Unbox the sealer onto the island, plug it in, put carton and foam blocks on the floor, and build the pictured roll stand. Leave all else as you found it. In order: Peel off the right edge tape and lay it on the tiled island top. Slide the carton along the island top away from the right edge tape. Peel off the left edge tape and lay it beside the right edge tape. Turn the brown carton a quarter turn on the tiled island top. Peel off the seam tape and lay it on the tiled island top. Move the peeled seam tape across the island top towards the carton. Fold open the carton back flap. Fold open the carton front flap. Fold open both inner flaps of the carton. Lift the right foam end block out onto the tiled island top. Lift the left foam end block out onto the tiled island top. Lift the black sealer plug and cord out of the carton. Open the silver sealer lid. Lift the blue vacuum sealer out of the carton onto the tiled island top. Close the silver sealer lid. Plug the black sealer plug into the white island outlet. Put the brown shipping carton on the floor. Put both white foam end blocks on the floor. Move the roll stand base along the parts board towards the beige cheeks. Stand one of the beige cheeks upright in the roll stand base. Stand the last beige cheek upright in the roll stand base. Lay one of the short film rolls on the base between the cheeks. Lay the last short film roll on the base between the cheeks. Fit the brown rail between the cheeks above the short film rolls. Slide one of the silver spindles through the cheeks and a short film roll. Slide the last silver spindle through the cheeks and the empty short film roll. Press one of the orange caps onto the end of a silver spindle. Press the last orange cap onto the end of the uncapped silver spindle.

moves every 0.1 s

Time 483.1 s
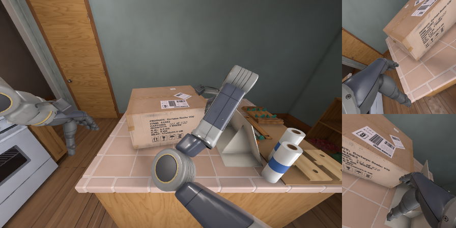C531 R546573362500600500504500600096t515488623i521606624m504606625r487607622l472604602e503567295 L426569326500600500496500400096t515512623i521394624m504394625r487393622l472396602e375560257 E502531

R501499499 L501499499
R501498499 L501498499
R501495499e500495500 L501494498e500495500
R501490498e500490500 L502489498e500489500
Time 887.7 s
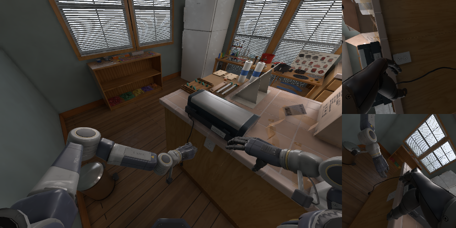C541 R570608309492596529433474569096t515488623i521605624m504606625r488607621l472605602e598618223 L522649345505557582400500506049t515485624i524421625m506421625r490460566l478461560e422586310 E500541

R499519499e502519501 L499519499e500519500
R499519499e502520501 L500519499e500520500
R499520499e500521501 L499520499e500521500
R499520499e500520500 L499520499e500520500
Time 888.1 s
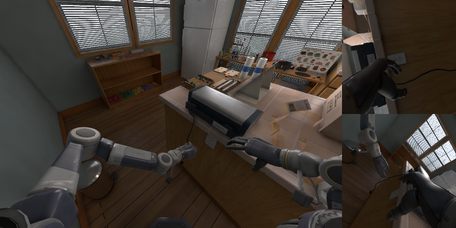C541 R570608309492596529433474569096t515488623i521605624m504606625r488607621l472605602e598618223 L522649345505557582400500506049t515485624i524421625m506421625r490460566l478461560e422586310 E500541

R499518499e501519500 L499519499e500519500
R499518499e501518501 L499518499e500518500
R499518499e501519501 L499518499e500518500
R500518499e501519501 L500518499e500519500
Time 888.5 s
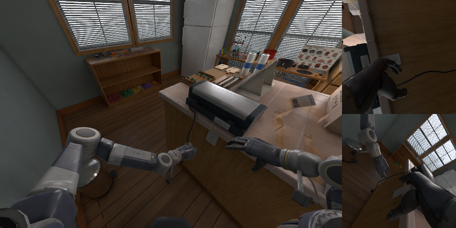C541 R570608309492596529433474569096t515488623i521605624m504606625r488607621l472605602e598619223 L522649345505557582400500506049t515485624i524421625m506421625r490460566l478461560e422587310 E500541

R500518499e501519500 L500518499e500519500
R499519499e501519500 L499518499e500519500
R499519499e501519501 L499519499e500519500
R499520499e500520500 L499520500e500520500
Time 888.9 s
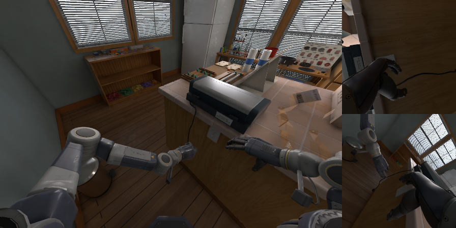C541 R570608309492596529433474569096t515488623i521605624m504606625r488607621l472605602e598618223 L522649345505557582400500506049t515485624i524421625m506421625r490460566l478461560e422586310 E500541

R499519499e500520500 L500520500e500520500
R499518499e501519501 L500519499e500520500
R499518499e501519501 L499518499e500519500
R500518499e501519501 L499517499e500518500
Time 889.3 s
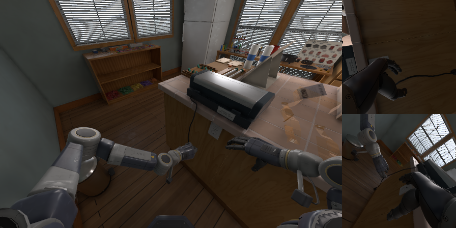C541 R570608309492596529433474569096t515488623i521605624m504606625r488607621l472605602e598618223 L522649345505557582400500506049t515485624i524421625m506421625r490460566l478461560e422586310 E500541

R500519499e500520500 L499519499e500519500
R499519499e501519500 L500519499e500519500
R499519499e501519500 L500519499e500520500
R499519499e500520501 L499519499e500520500
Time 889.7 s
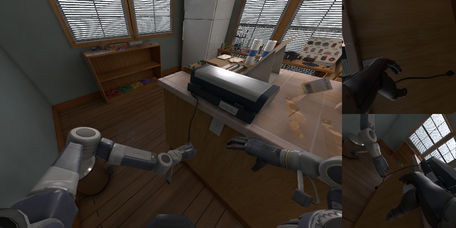C541 R570608309492596529433474569096t515488623i521605624m504606625r488607621l472605602e598618223 L522649345505557582400500506049t515485624i524421625m506421625r490460566l478461560e422586310 E500541

R499519499e500520501 L499520499e500520500
R499519499e501519500 L499519500e500520500
R499518499e502519500 L500518500e500519500
R500519499e501520501 L500518499e500519500
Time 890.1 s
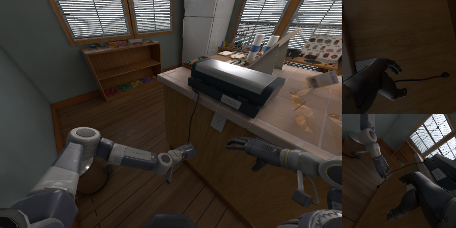C541 R570608309492596529433474569096t515488623i521605624m504606625r488607621l472605602e598618223 L522649345505557582400500506049t515485624i524421625m506421625r490460566l478461560e422586310 E500541

R500521499e500521501 L500520499e500520500
R499521499e500521500 L499521499e500521500
R499520499e500520500 L499521499e500521500
R499519499e501520501 L499519499e500520500
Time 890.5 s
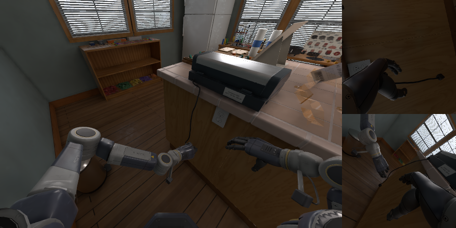C541 R570608309492596529433474569096t515488623i521605624m504606625r488607621l472605602e598619223 L522649345505557582400500506049t515485624i524421625m506421625r490460566l478461560e422587310 E500541

R500518499e502519501 L499518500e500519500
R500516499e504517502 L500516500e500517501
R499514500e506515502 L500514499e500515502
R499511499e504512502 L500511499e500512501
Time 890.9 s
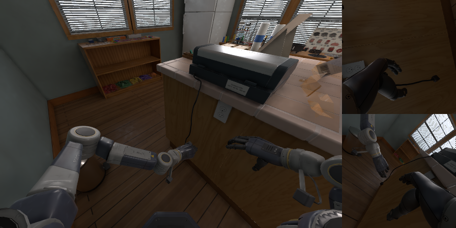C541 R570607309493596529433474569096t515488623i521605624m504606625r488607621l472605602e600618224 L522648345505557582400500506049t515485624i524421625m506421625r490460566l478461560e422585311 E500541

R499507499e501508501 L499507499e500508500
R499504499e500504500 L499504499e500504500
Le500502500
hold
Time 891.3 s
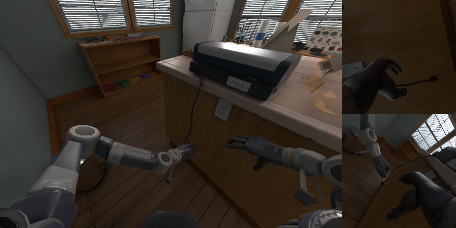C541 R570606309492596529433474569096t515488623i521605624m504606625r488607621l472605602e600617224 L522647345505557582400500506049t515485624i524421625m506421625r490460566l478461560e422584311 E500541

hold
hold
R499503500 L500503500
R499509500e499510501 L500509500e500510500
R500516499e501517501 L500516499e500517500
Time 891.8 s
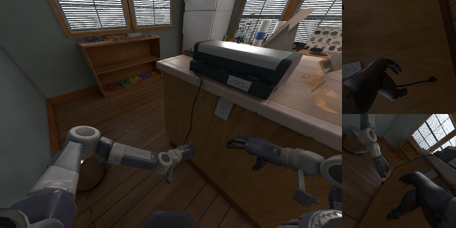C541 R570607309493596529433474569096t515488623i521605624m504606625r488607621l472605602e600617224 L522648345505557582400500506049t515485624i524421625m506421625r490460566l478461560e423585311 E500541

R500522499e499522500 L499522499e500523499
R499525499e495524499 L499524499e500525498
R499523499e496523499 L499523499e500524499
R500520499e500520500 L500520500e500521500
